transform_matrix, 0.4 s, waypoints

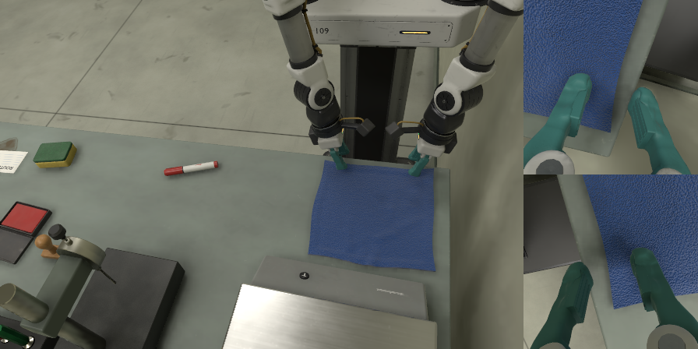R 366 -37 33, 5 29 -95, 100 4 6, 30. L 362 123 33, 7 -23 -97, -100 -4 -7, 30. Camera 955 46 764, -55 -27 -79, -26 95 -15
right matrix: -0.053 0.997 0.052 0.366 0.955 0.035 0.294 -0.037 0.292 0.065 -0.954 0.033; gripper: 0.030
left matrix: 0.020 -0.997 0.074 0.362 -0.972 -0.037 -0.233 0.123 0.235 -0.067 -0.970 0.033; gripper: 0.030

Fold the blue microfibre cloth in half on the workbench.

right matrix: -0.054 0.997 0.053 0.366 0.955 0.036 0.295 -0.038 0.292 0.067 -0.954 0.018
left matrix: 0.020 -0.997 0.077 0.362 -0.971 -0.038 -0.236 0.123 0.238 -0.070 -0.969 0.018
